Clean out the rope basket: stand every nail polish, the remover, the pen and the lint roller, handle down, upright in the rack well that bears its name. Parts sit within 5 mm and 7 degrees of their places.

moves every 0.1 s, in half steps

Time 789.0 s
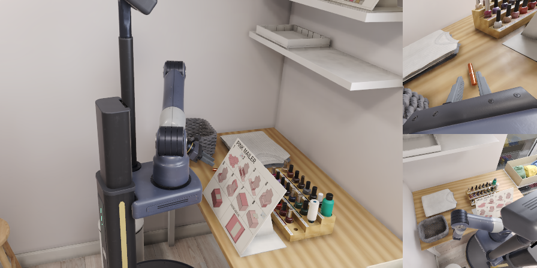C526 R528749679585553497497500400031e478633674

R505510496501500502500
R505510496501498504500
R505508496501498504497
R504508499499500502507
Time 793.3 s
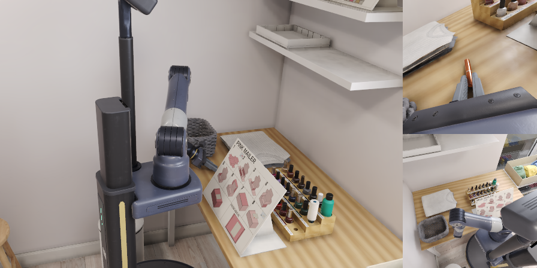C526 R532757678582557498497500400014e484639677

R499492498
R499486498
R501478498
R502460499
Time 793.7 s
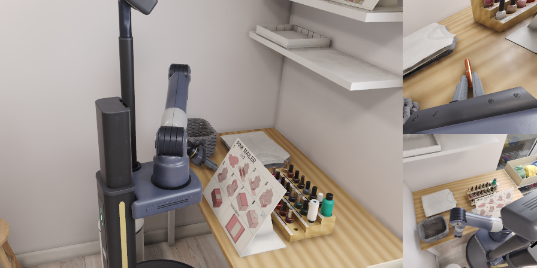C526 R532754678582557498497500400014e484636675

R508444498499502498500
R531442493499510496500
R559448489498520494500
R582456483496526495500
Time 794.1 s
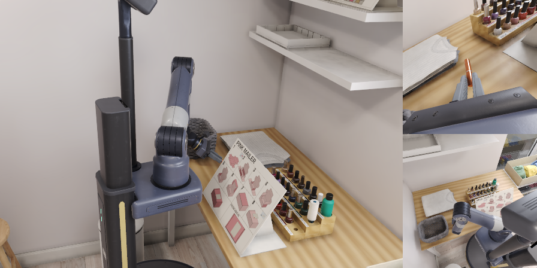C526 R539743677583556491490499401014e489627669

R592460474496530493500
R592462465494530493500
R588462458495530495500
R586464451495532495500
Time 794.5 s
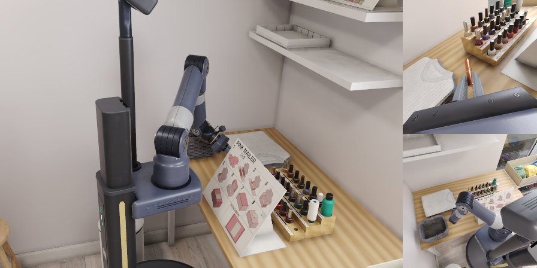C526 R559734670580552470468496406014e504623664

R585464447495532497500
R579464442496532499500
R578462436494532500500
R572462432494530500500
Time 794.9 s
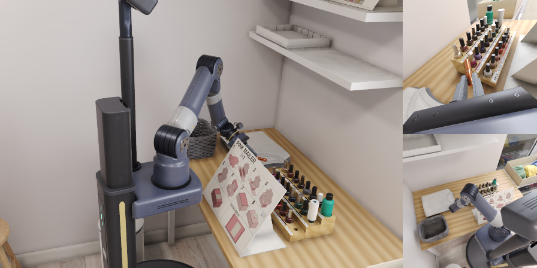C526 R577727658570550449445492417014e517621656

R567462427494530502500
R559462423497530503500
R556462420497532505500
R549466417498530507500
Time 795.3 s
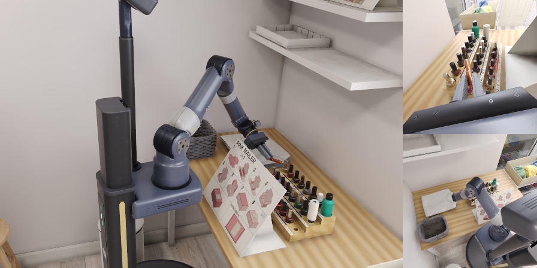C526 R591719641555550433428488432014e528619646

R540470416498530507500
R534472415498530509500
R529476419501528510500
R525480418503526512500
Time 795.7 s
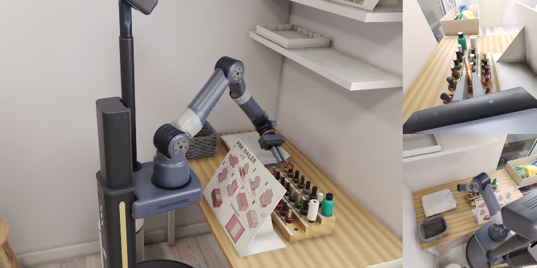C526 R599713623535553422415482450014e535617636

R518482418504526513500
R512484418506526515500
R507490423509526516500
R502492427511526516500
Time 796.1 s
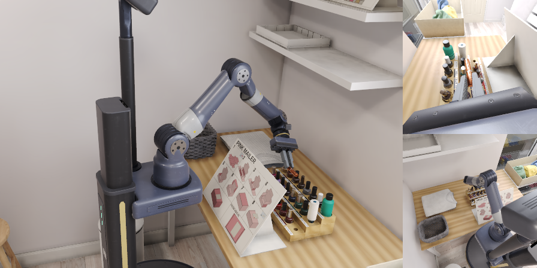C526 R602710606512559420409474467014e541616625

R499496432511524516500
R495500433513522517500
R493502438517520516500
R490504443519520515500
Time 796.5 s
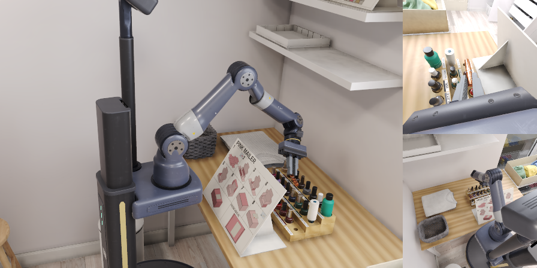C526 R602710592491568427409465479014e545616615

R489508447519518515500
R488510451521518515500
R487512454525518514500
R487514460527516513500
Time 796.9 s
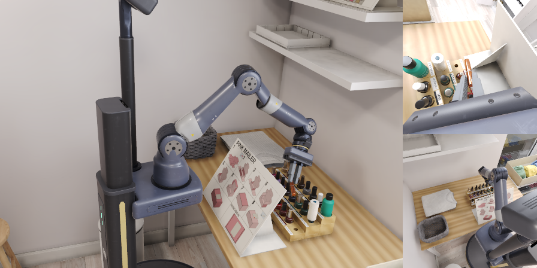C526 R600712581474577441411458485014e548616605

R486516465526514511500
R485516471527514509500
R487516475531512508500
R490518478533512507500
